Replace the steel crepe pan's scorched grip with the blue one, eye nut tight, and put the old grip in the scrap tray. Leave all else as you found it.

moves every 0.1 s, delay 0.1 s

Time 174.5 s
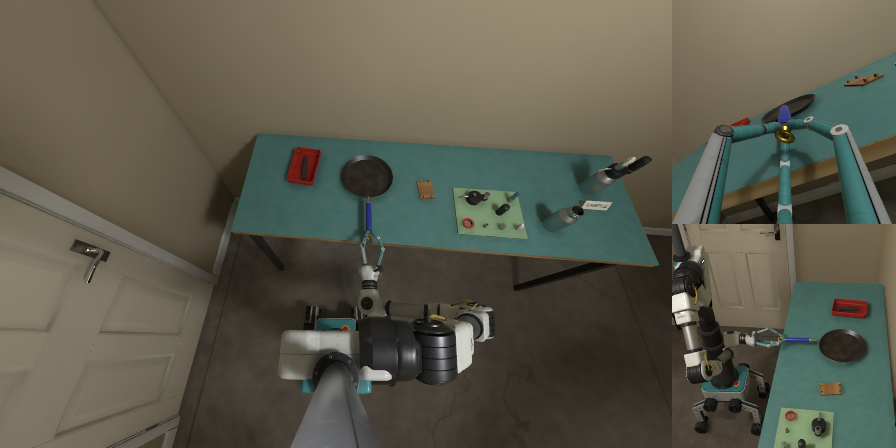C566 R532751352504499600548588499012t500489698i512504699m490508699e612723263

R498500499502499573500t500514495i478496492m517486492e501502491
R499500499503499573500t500515495i478496492m518486492
R498501499503500573500
R499500499503500573500m519486491e500501492
R498500499503500573500
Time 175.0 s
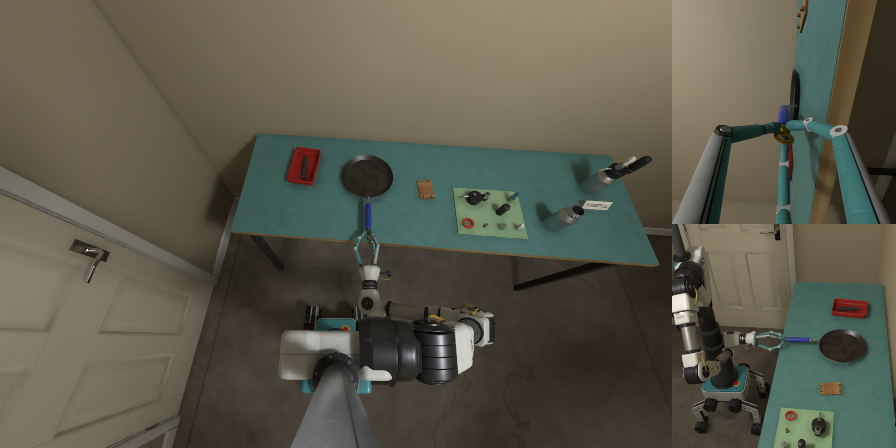C566 R532751352504500600444583503011t500489699i510504699m488506699e611724259

R499500500503500573500
R499499499503500574500t500512496i483496494m517488493e501501492
R499499499503499574500t500509497i486498495m514489494
R499499499503499573500
R499498499503500573500m515489494e502500493
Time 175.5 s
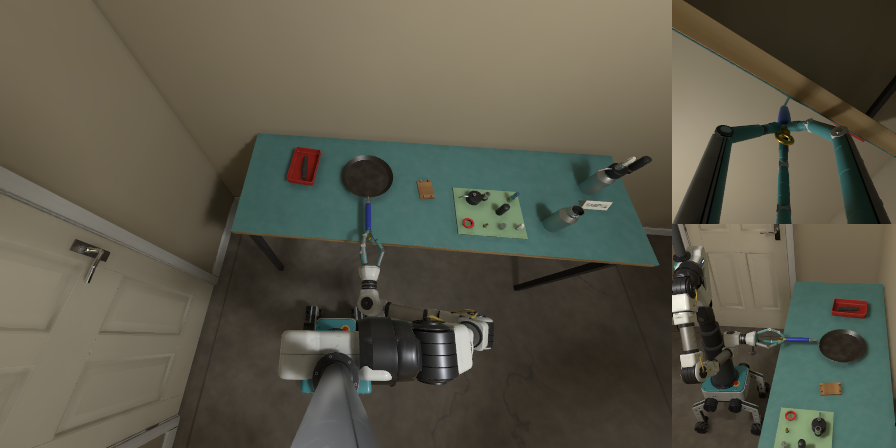C566 R532751352504500600400500504011t500489698i510506699m488506699e610725256

R499498499503500573500
R499498500503500573500
R499498500503500573500e501500492
R499498500503499573500
R499498500503499573500
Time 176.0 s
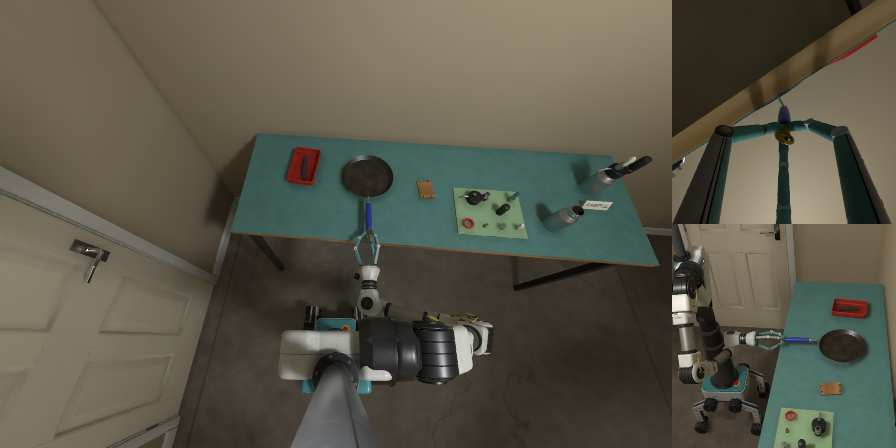C566 R532751352504500600463407501012t500489699i511506699m488506699e610726252

R500498500503500573500e501499494
R500498499503500574500i485498495
R499498499503500570500
R499499499502500549500t500510497m517489493
R499499499501500526500t500509497m516490493
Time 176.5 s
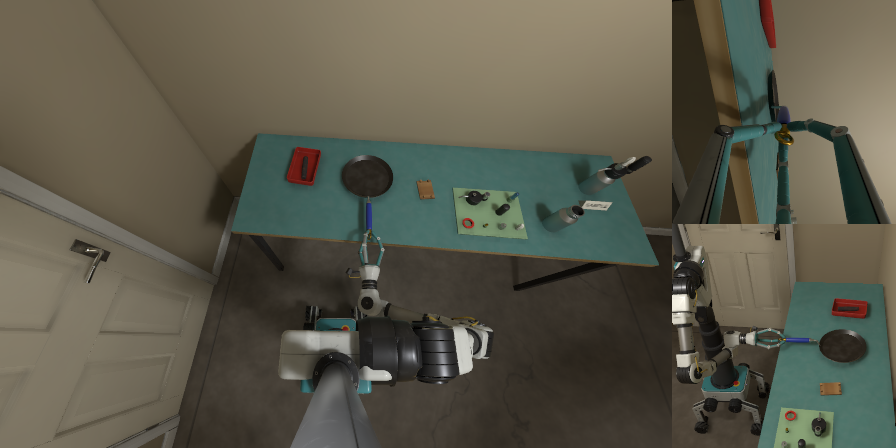C566 R532751352504500600565424497012t500489699i510506699m487506699e609727249

Ri486497495
hold
hold
R499500499500500498500t500507498i489498497m512492495
R499500499500500497500t500502499i496499499m504497498
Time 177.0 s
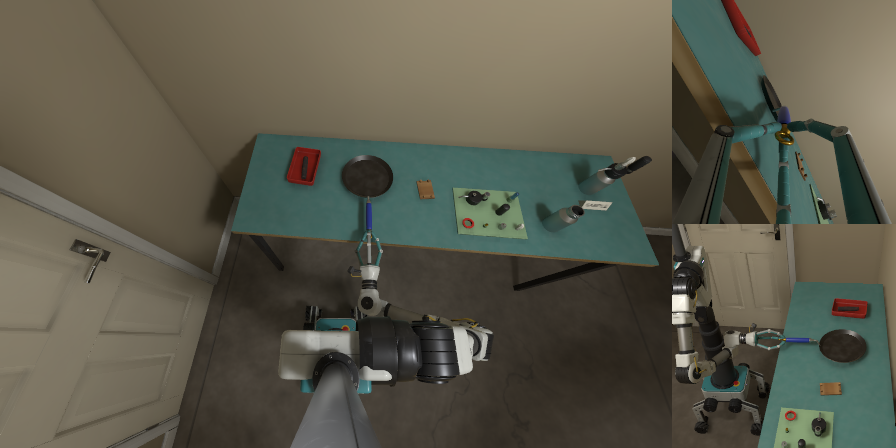C566 R532751352504500600581441497012t500489699i510506699m488506699e609728248

R499500500500500494500t500499500i501500500m499500500
R500499500500500488500t500498500i501500500m499500500e504497505
R500499500499500469500t500498500i501501500m498501500
R500499500498500448500t500498500i501501500m498501500
R499499500497500433500t500497500i503502499m497502500e505495507
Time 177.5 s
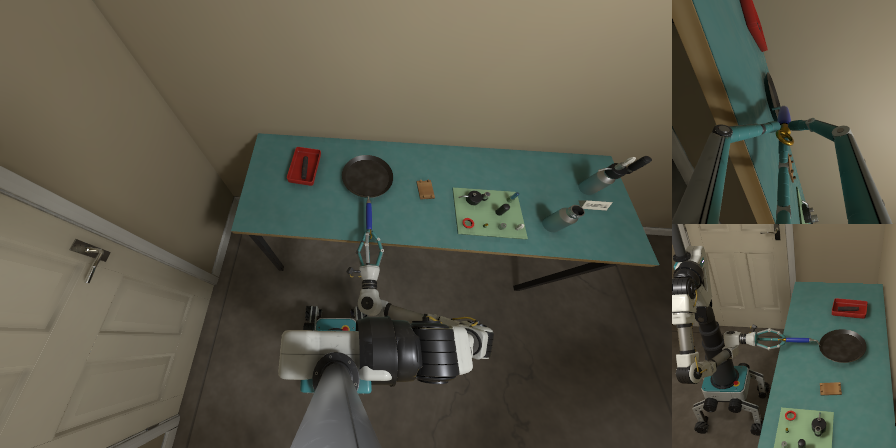C566 R533751352504500600571429497016t500487699i512507699m486507699e609727250

R499499499497500427500i502501499m498501500
R499498499497500426500t500498500
R499498499497500426500t500498501i501500501e505496507
R499499498497500426500t500498501i501501501m500501500
R499499499497500426500i501501501
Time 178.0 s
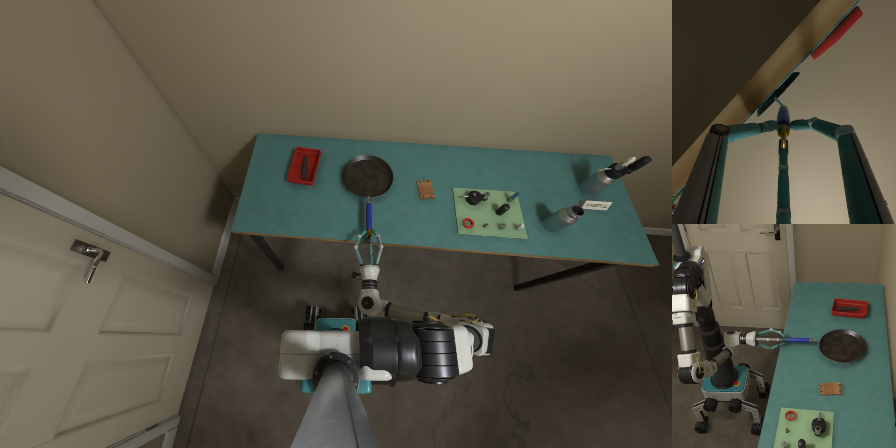C566 R532751352504500600464407501023t500483699i515509699m483509700e610726252

R499499500498500425500t500499500i501500500e504495508
R499499499498500425500i501500500
R499499499498500425500
R499499499497500426500e503496508
R499499499497501426500
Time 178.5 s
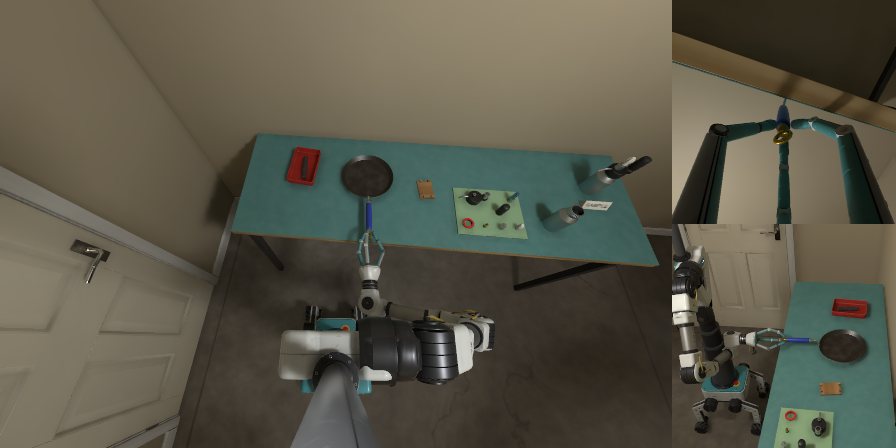C566 R532751352503500600401490503025t500481700i516509699m483510700e611725255

R499499499497501426500e503496510
R499499500498500426500
R498499499498500426500
R499499500498500426500e503495509
R499499499497500426500
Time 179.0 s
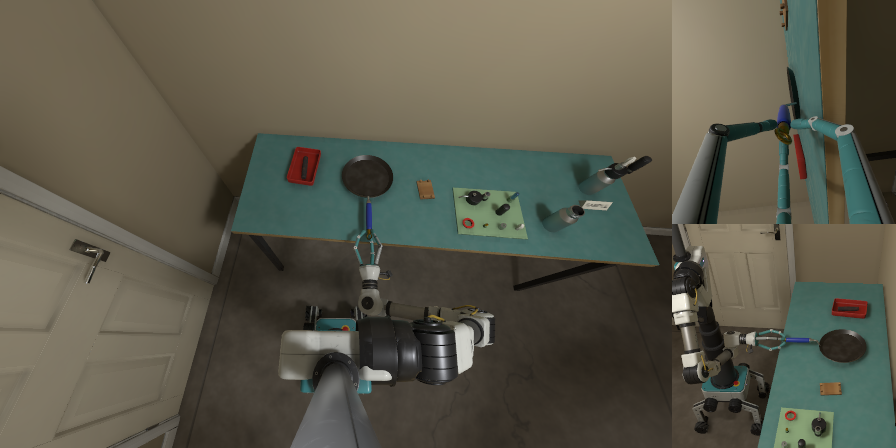C566 R532751352504500600437578502025t500481700i516509699m483510700e611724259

R499499499497500425500
R499499499497500425500e503495509
R499499499498500425500
R499498499498500426500
R500499499498500426500e502495510
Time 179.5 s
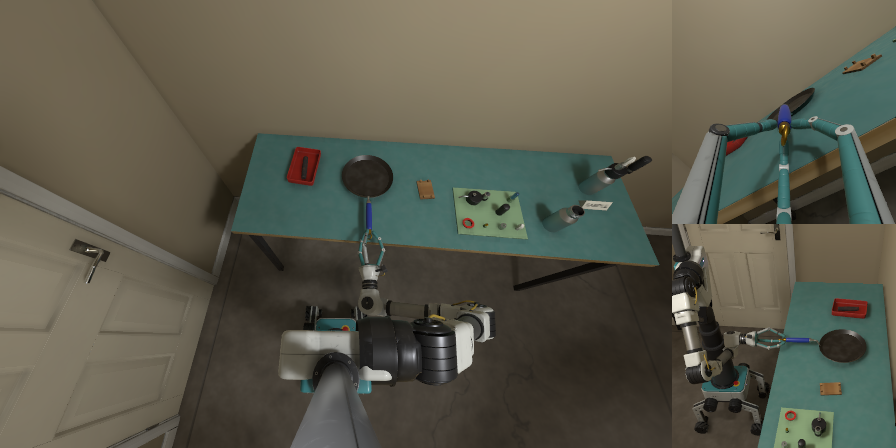C566 R532751352503500600541591498025t500481700i516509699m483510700e612722263

R499499499498500426500
R499499500498500426500
R499499500497501430500e502495510
R499499499498500450500
R499499499499500474500
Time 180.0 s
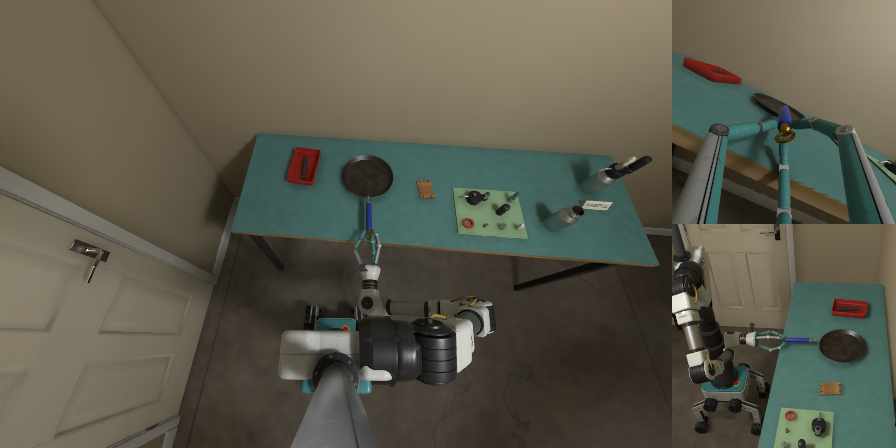C566 R532751352504500600600496496025t500481700i516509699m483510700e612721267

R499499499500500491500
hold
hold
hold
R499499499500500501500t500503500i498499500m503499500
Rt500505500i496498500m504498500
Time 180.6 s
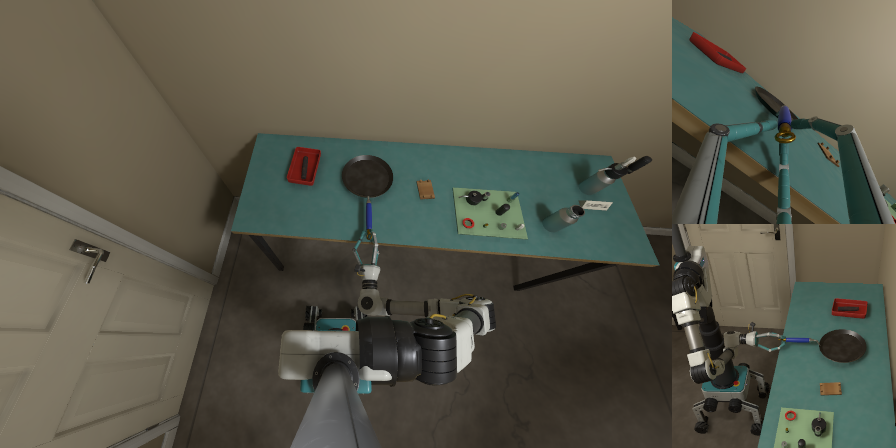C566 R532751352504500600598482496025t500481700i516509699m483510700e612721268

R499499499500500503500t500505500m504497500
R499499499500500504500t500505500i496498500m504497500
R499499499500500510500t500505500i496498500m504497500
R499499499501500517500t500505500i501500500m505498500
R499499499502500536500t500504498i495497498m505497498
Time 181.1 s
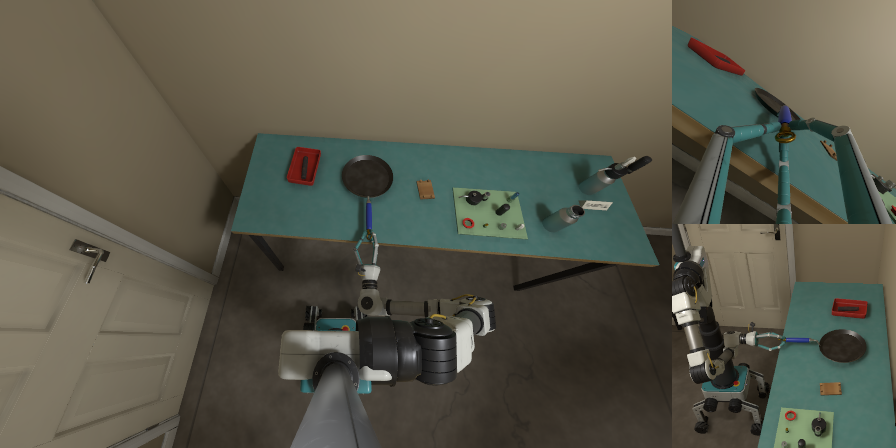C566 R532751352504500600599490496014t500488700i513508700m488507700e612721268

R499498499502500554500t500509496i486492494m512493494e502500493
R499497499503500567500t500511495i482491493m514491493
R499498498503500572500i483493494m513491494
R499498498503500573500e502502490
R500499498503500573500t500511496i482493493m513491494
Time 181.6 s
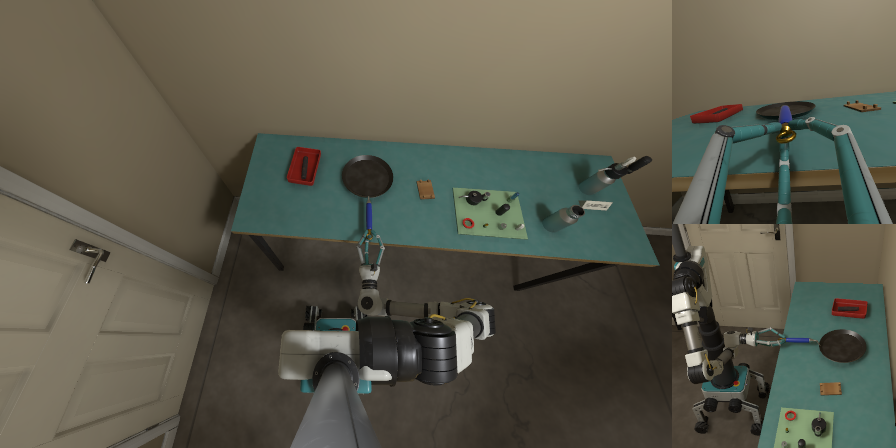C566 R532751352504500600581559497012t500490699i513506699m490506699e612722264

R499499498503500573500t500512495i479491492m515490493
R499500498503500573500t500514495i477490491m517489492e501501491
R499500498502500573500t500515494i476490490m518489492
R499500498502499573500
R499500498502499573500e501501491
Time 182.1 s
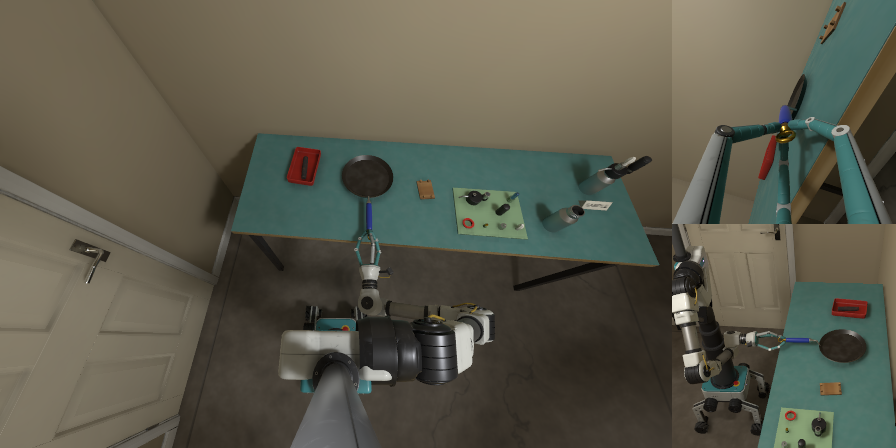C566 R532751352504500600475597501011t500490699i513506699m490505699e612723261

R499500498503500573500
R498500498503500574500
R498500498503500574500e500501492
R498500498502500573500
R499500498502500573500i478489491m520491492
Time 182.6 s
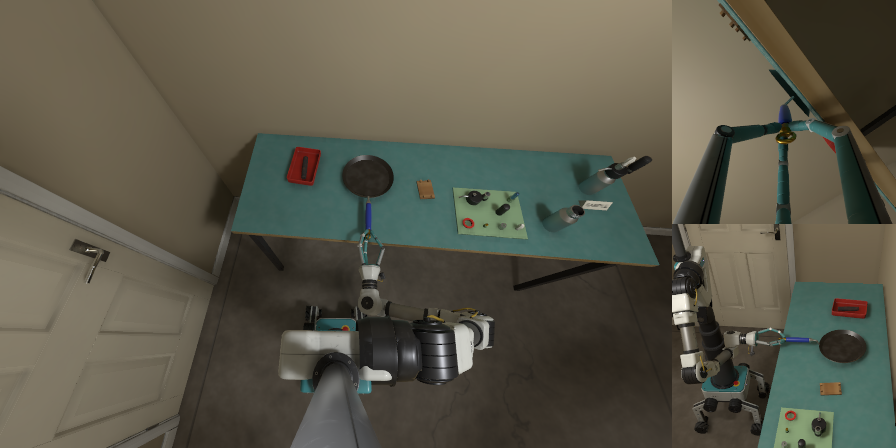C566 R532750353504499600402522504011t500490698i512507699m489505699e611725257

R499500498502500573500e501501492
R499500498503500573500
R499500498503500573500
R499499498503500573500e501500493
R499499498503499573500
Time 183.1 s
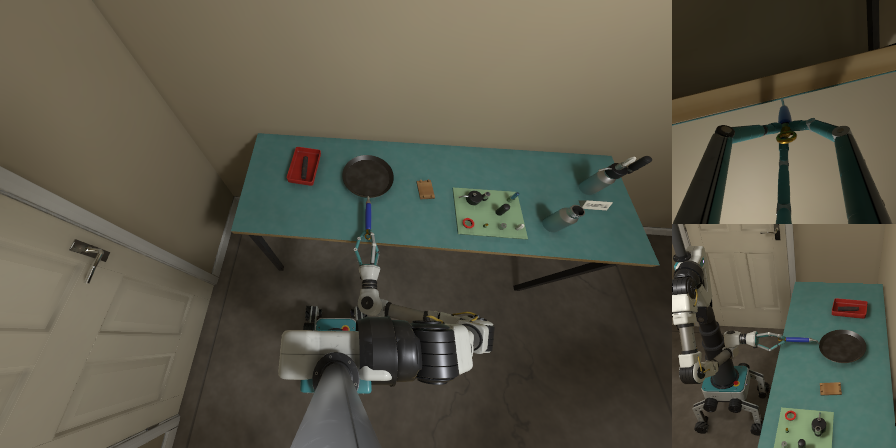C566 R532751352504500600435424503011t500490698i512508699m490506699e610726253

R499498499503499573500
R499498499503500574500e501500493
R499497499503500574500
R498498499503500574500
R499498499503500569500e500500494
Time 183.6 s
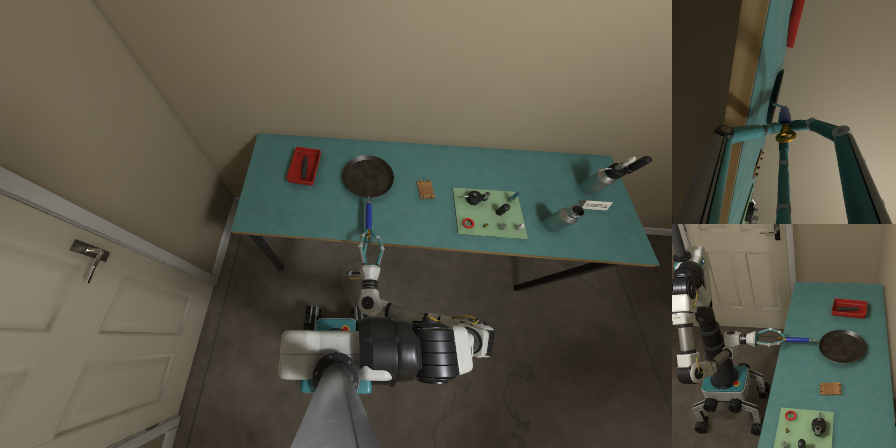C566 R532751352504500600538407499011t500490698i513507699m490505699e610727250

R499498499502500549500
Rt501514495i477489490m520492491
R499498499501500508500
hold
hold
